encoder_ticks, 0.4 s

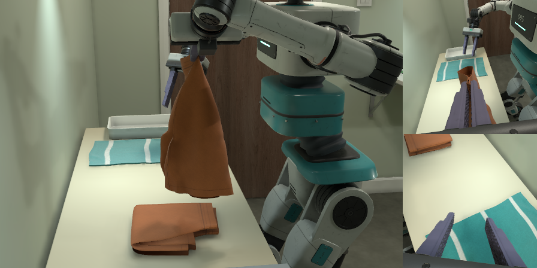R joints 57 81 -59 138 -95 58 1, 383 -186 941, 33 47 -82, 82 -58 0, 59. L joints 105 84 -83 89 -27 96 -68, 377 316 1176, 0 -88 -47, -100 0 0, 5. Torso joints 344. Base. Camera 512 1385 1344, -13 -94 -30, -99 13 0
2696,2965,1378,3618,963,2703,2061,59,3243,3009,1107,3060,1746,3140,1271,5,344,0,0,2048

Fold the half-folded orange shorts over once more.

2696,2966,1377,3618,963,2703,2061,59,3242,3008,1107,3059,1747,3141,1269,0,344,0,0,2048
